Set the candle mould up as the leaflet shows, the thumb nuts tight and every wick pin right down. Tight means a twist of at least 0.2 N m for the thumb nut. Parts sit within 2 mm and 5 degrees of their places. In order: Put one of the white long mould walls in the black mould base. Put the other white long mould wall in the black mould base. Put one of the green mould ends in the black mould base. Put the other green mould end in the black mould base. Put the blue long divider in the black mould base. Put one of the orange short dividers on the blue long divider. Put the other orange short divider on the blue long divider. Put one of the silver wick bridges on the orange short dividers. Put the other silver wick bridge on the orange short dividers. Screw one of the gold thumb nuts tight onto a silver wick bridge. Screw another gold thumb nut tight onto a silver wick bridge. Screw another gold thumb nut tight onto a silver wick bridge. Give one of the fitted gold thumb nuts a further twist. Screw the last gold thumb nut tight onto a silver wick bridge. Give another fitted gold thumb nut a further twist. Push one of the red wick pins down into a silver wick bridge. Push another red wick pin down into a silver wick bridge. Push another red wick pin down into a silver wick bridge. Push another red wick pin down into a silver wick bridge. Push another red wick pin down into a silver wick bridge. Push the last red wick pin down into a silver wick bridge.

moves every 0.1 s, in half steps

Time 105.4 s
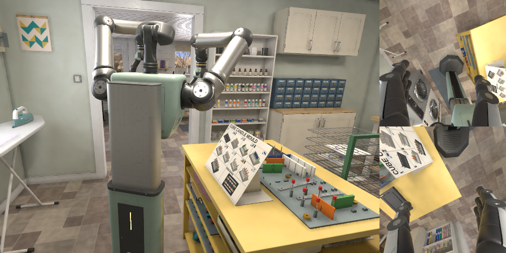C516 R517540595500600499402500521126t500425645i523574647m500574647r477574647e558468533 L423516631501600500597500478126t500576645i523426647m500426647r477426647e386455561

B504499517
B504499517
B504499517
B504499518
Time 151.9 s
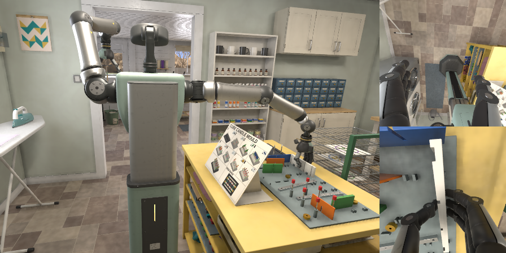C516 R669638557500600500597500523007t500486645i523512647m500511647r477511647e595535542 L371516619500600501598500522126t500576645i523426647m500426647r477426647e366456540

Rt500513495m500493497
Rt500512495
R490484495r500493497
R490470495e499490515
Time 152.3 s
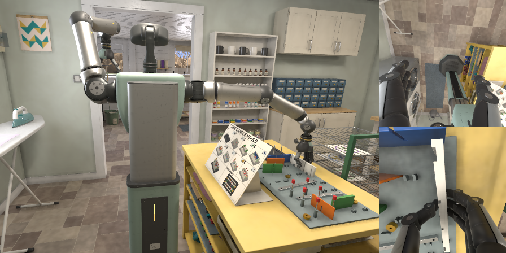C516 R669637557500600500597500523007t500487645i523512647m500511647r477512647e595535542 L371516619500600501598500522126t500576645i523426647m500426647r477426647e366456540

R489456493
R489448493
R490434495
R490426495
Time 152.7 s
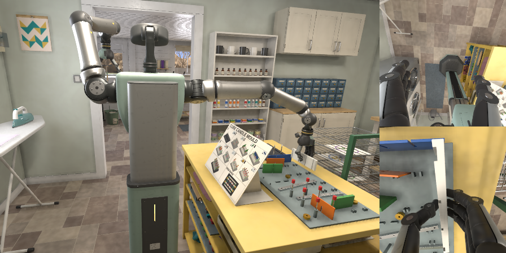C516 R669626557501600500597499523007t500487645i523512647m500511647r477511647e595528539 L370516619500600501598500522126t500576645i523426647m500426647r477426647e366456540

R492424495
R492432496
R490448497
R490466497
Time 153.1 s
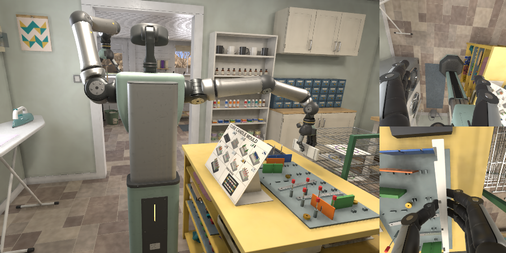C516 R669611557501600500597499523007t500487645i523512647m500511647r477511647e594520538 L370516619500600501598500522126t500576645i523426647m500426647r477426647e366456540

R492484496
hold
R492498496
hold
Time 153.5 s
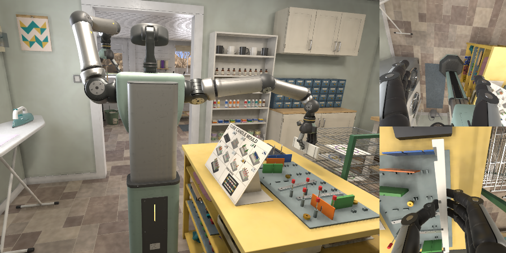C516 R669610557500600500597500523007t500487645i523512647m500511647r477511647e594520538 L371516619500600501598500522126t500576645i523426647m500426647r477426647e366456540

hold
B505500500
B515500500
Ri500493497r500494498 B526499501
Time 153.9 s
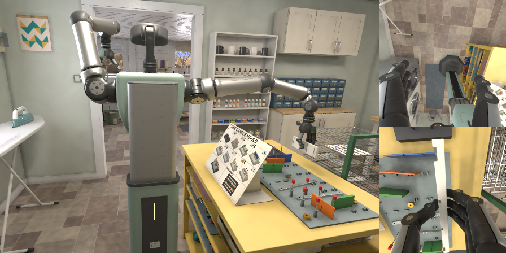C516 R668609560500600501597500523007t500487645i523512647m500511647r477511647e593519541 L370515621500600501598500522126t500576645i523426647m500426647r477426647e366456543

B536499501
B545499502
B551499502
B555499502
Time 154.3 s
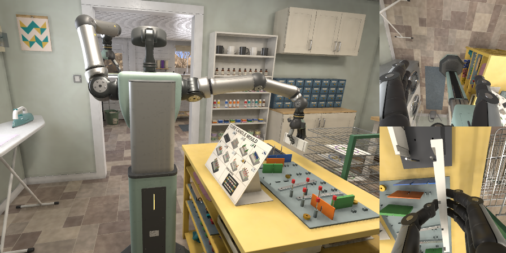C516 R664610582500600500597500524007t500487645i523512647m500511647r477512647e590520560 L365517643500600500597500523126t500576645i523426647m500426647r477426647e362456561

R492498490 B557499502
B557499502
B557498502
B552499502
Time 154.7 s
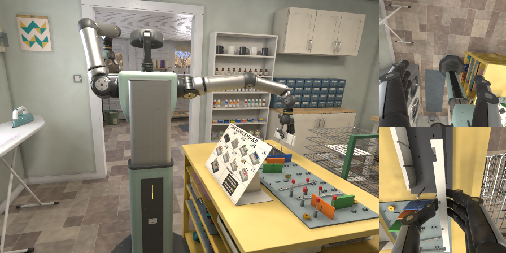C516 R657609606501600501597499524007t500487645i523511647m500511647r477512647e584520585 L358516664501600501597499523126t500576645i523426647m500426647r477426647e357456585

B546499502
R505508507 B540499501
R508506504 B530498501
B520499501
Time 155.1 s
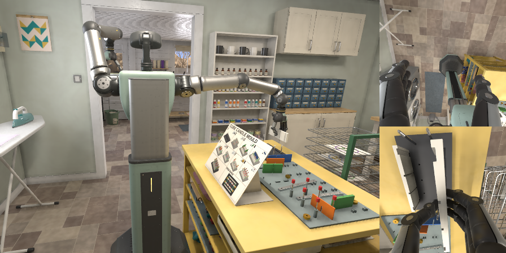C516 R655610624500600500597500525007t500487645i523511647m500511647r477512647e581522606 L356517682500600500597500524126t500576645i523426647m500426647r477426647e355456603

R500492489 B509500500
hold
hold
hold
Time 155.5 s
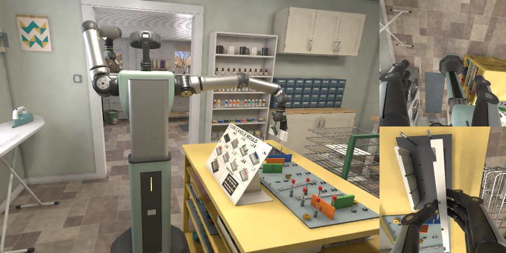C516 R655609623500600501597499525007t500487645i523511647m500511647r477512647e580522608 L355516680500600501597499524126t500576645i523426647m500426647r477426647e354456605

hold
hold
hold
hold
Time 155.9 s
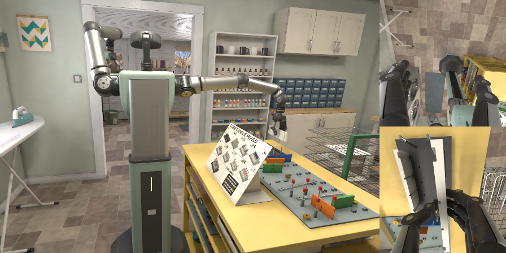C516 R655610625500600500597500525007t500487645i523511647m500511647r477512647e580522609 L355517682500600500597500524126t500576645i523426647m500426647r477426647e355456606

hold
hold
R497516503501500491500
R498538511503500480500
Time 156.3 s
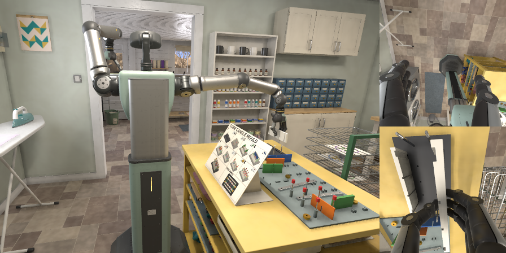C516 R655613625505600501597495525007t500487645i523511647m500511647r477512647e580522606 L355517682500600501597500524126t500576645i523426647m500426647r477426647e354456605

R498554513505500473500
R498558511507502472500
R495554510506502476500
R496548508505500483500
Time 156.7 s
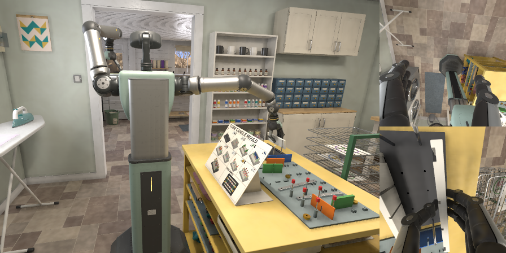C516 R655625628523597504594477523007t500487645i523511647m500511647r477512647e579524590 L355516681500600501597500524126t500576645i523426647m500426647r477426647e354456606

R498536505503500490500
R499526503
R497512499501500497500
R499502496
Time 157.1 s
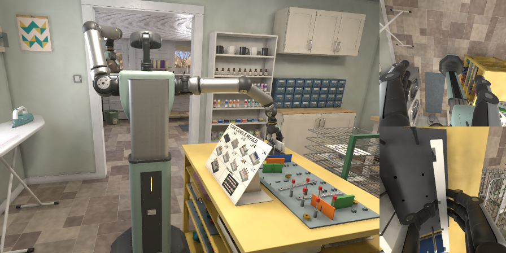C516 R655630628526596505594473523007t500487645i523511647m500511647r477512647e579527589 L355517682500600501597500524126t500576645i523426647m500426647r477426647e354456606

hold
hold
R497496499
hold
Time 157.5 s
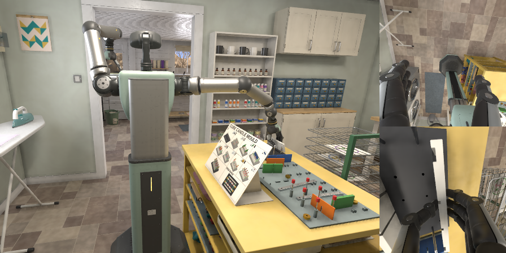C516 R655630628526596505594473523007t500487645i523511647m500511647r477512647e579527588 L355516681500600501597500524126t500576645i523426647m500426647r477426647e354456606

hold
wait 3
R499496498
R499494498i500494498r500493497
hold
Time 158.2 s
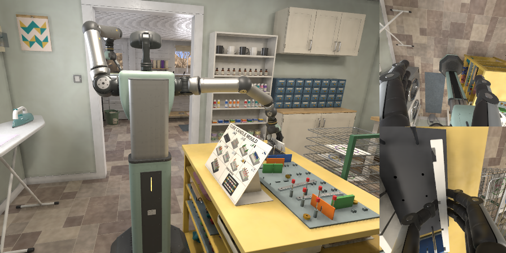C516 R655630628526596505594473523007t500487645i523512647m500511647r477511647e579527588 L355516681500600501597500524126t500576645i523426647m500426647r477426647e354456606

hold
hold
R497510499496502508500
R498520501493502515500
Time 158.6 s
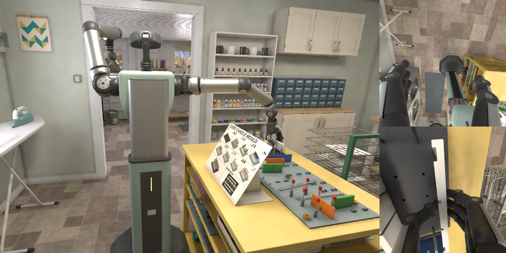C516 R655632628522597503595477523007t500487645i523512647m500511647r477511647e580528591 L355516681500600501597500524126t500576645i523426647m500426647r477426647e354456606

R499516504496502512500
R500508500
hold
R496496495
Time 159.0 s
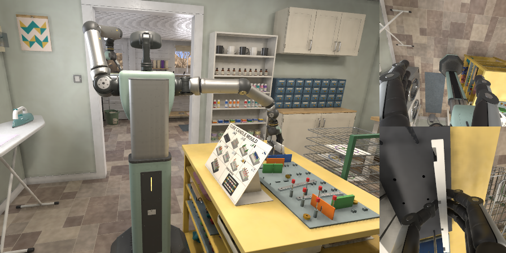C516 R655634629519598502596481522007t500487645i523512647m500511647r477511647e581530597 L355517682500600501597500524126t500576645i523426647m500426647r477426647e354456606

R496496499
R497496503
R498498505
R498500501503500501500
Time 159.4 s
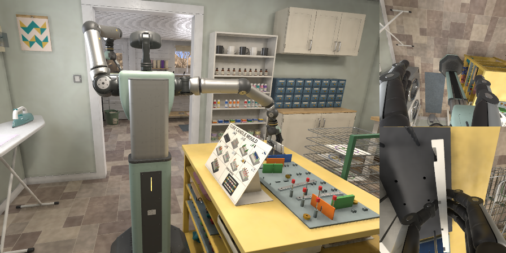C516 R655634630519598502596481522007t500487645i523512647m500511647r477511647e581530597 L355517682500600501597500524126t500576645i523426647m500426647r477426647e354456606

R499500496
hold
R496498495502500499500
R492498496
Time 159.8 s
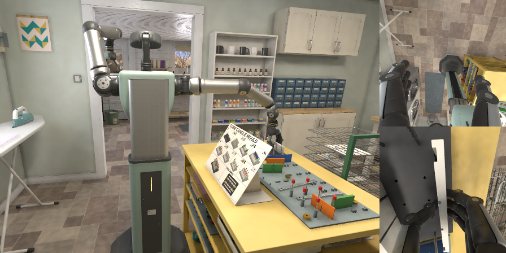C516 R655635629518598503596481522007t500487645i523512647m500511647r477511647e581530596 L355516681500600501597500524126t500576645i523426647m500426647r477426647e354456606

R495496498501500502500
R497498499499500504500
R501502497498500511500
R506504498495500517500
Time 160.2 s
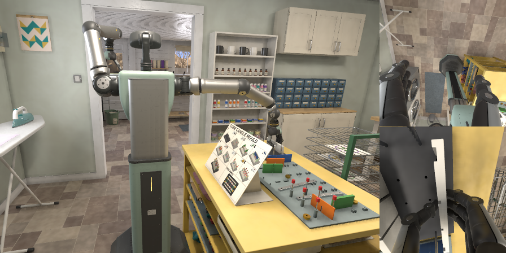C516 R655635629512599503597487522007t500487645i523512647m500511647r477511647e581531599 L355516681500600501597500524126t500576645i523426647m500426647r477426647e354456606

R506510498496500518500
R506506500495498517500
R504502501495498510500
Rt500510496i500492496m500492497
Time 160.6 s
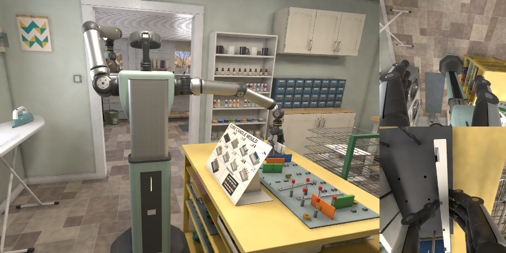C516 R656636629503600500597497523007t500487645i523512647m500512647r477512647e580537614 L355517682500600501597500524126t500576645i523426647m500426647r477426647e354456606

hold
hold
R495490498501500497500
R495484498501500496500e503484484
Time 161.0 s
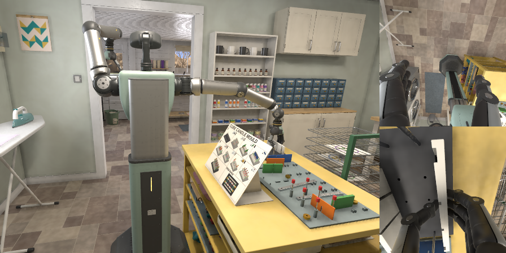C516 R656635630504600500597496522007t500487645i523512646m500512647r477512647e580537614 L355517681500600501597500524126t500576645i523426647m500426647r477426647e354456606

R496486495499500492500i500493498e503476473
R496490495499500492500e501478474
R496494495501500491500e504484471
R496494495501500491500
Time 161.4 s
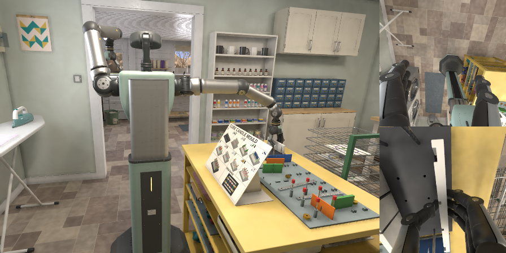C516 R656634629510599500597490523007t500487645i523512647m500512647r477512647e581532607 L355516681500600501597500524126t500576645i523426647m500426647r477426647e355456606

R495494498501500491500
R495496498501500491500
R497496497501500491500
R496496495501502491500
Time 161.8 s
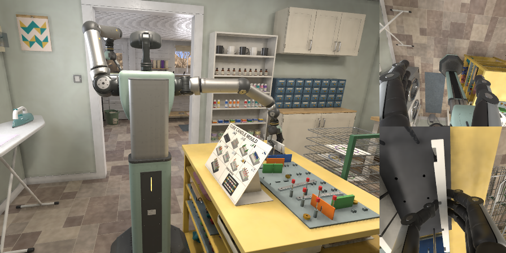C516 R655633629517599500596483523007t500487645i523512647m500512647r477512647e581530601 L355517682500600501597500524126t500576645i523426647m500426647r477426647e354456606

R497496497501502491500
R497496497501500491500
R495496498499500492500
R497494497499500492500
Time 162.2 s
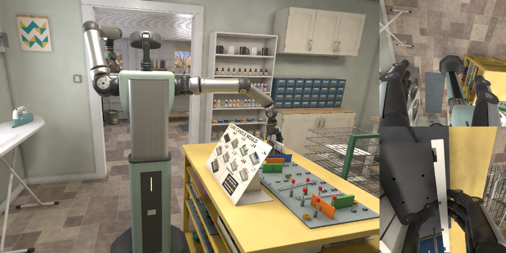C516 R655633629523597500595477522007t500487645i523512647m500512647r477512647e580528596 L355516681500600501597500524126t500576645i523426647m500426647r477426647e354456606

hold
hold
hold
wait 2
R497500497501500504500
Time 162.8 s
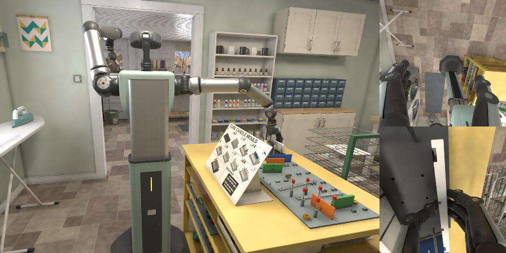C516 R655633629524597500595476522007t500487645i523512647m500512647r477512647e580528594 L355516682500600501597500524126t500576645i523426647m500426647r477426647e354456606

R497502497503498508500
R497504497503498508500
R499504498
hold
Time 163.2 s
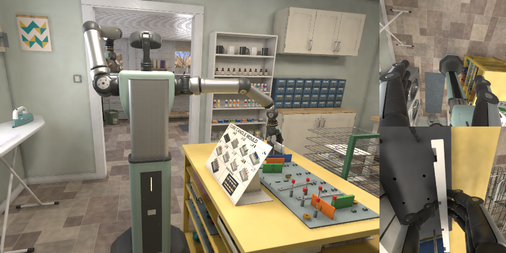C516 R655635629520598501595480523007t500487645i523512647m500512647r477512647e581529596 L355516681500600501597500524126t500576645i523426647m500426647r477426647e354456606

R497498499
R496496501
R497496503
hold
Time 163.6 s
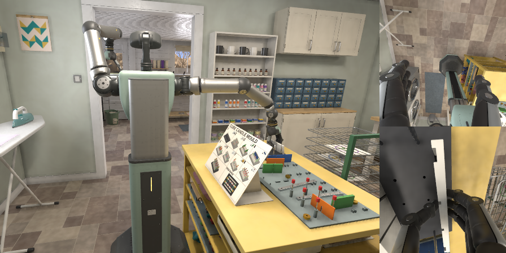C516 R655634629520598501595480523007t500487645i523512647m500512647r477512647e581529597 L355516681500600501597500524126t500576645i523426647m500426647r477426647e354456606

R497500499502500499500
hold
R497500499503500501500
R495498498503500501500
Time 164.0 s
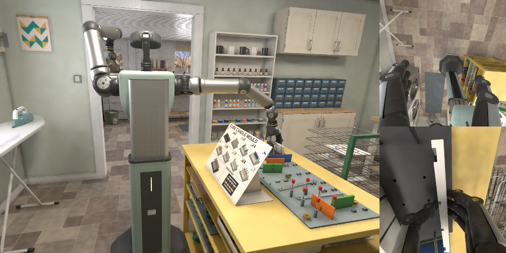C516 R655635629520598502595480522007t500487645i523512647m500512647r477511647e581529596 L355516681500600501597500524126t500576645i523426647m500426647r477426647e354456606

hold
R495496498501500502500
R497498497499500504500
R501502497497500510500
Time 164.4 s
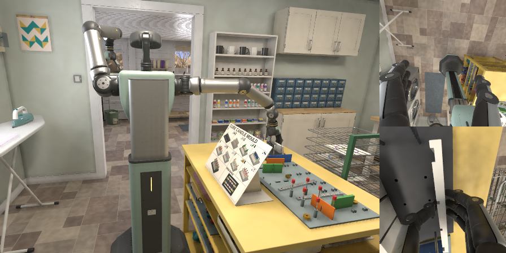C516 R654635629518598503596482522007t500487645i523512647m500511647r477511647e581529597 L355516681500600501597500524126t500576645i523426647m500426647r477426647e354456606

R504502499497500516500
R506506498496500518500
R506502498495500517500
R502496499
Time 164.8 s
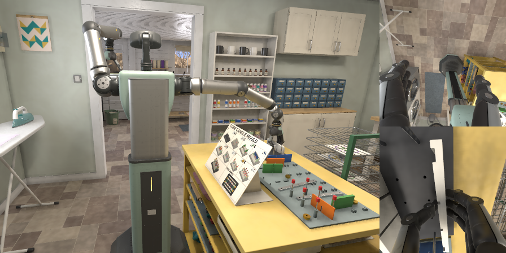C516 R656636629505600500597495523007t500487645i523512646m500511647r477511647e581535611 L355517682500600501597500524126t500576645i523426647m500426647r477426647e354456606

R500496500499500503500
hold
hold
R497498497t500508497i500495498m500495498r500495498
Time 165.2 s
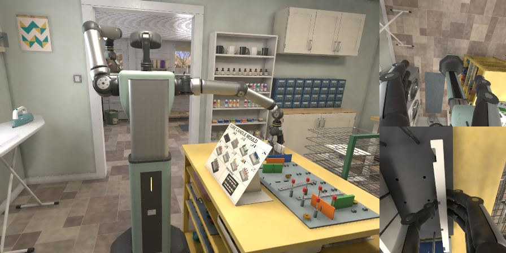C516 R656636629505600500597495522007t500486645i523511646m500511647r477511647e580536613 L355516681500600501597500524126t500576645i523426647m500426647r477426647e354456605

Rt500503499i500498499m500498499r500498499
Rt500499500i500501500m500501500r500501500
hold
Rt500499500i500501500m500501500r500501500
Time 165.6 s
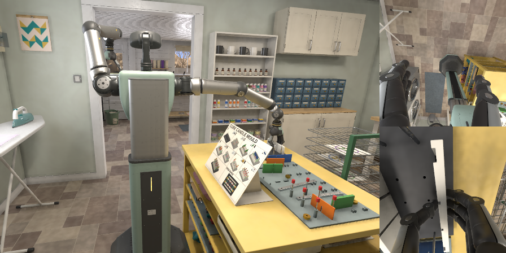C516 R656636629505600500597495522010t500485646i523513647m500513647r477513647e580536613 L355517681500600501597500524126t500576645i523426647m500426647r477426647e354456606

Rt500499500i500501500m500501500r500501500
Rt500497500i500503500m500503500r500503500
Rt500493500i500506500m500507500r500506500
Ri500507500r500507500
Ri500505500
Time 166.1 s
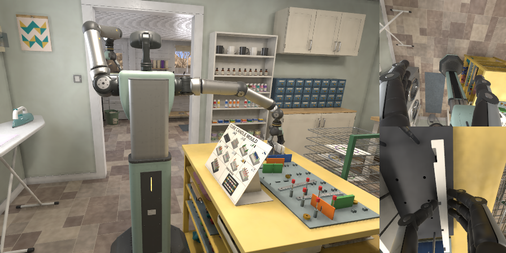C516 R656636629505600500597495522020t500480646i523518647m500518647r477518647e580536613 L355517681500600501597500524126t500576645i523426647m500426647r477426647e354456606

hold
hold
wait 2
R499494498
R499476498
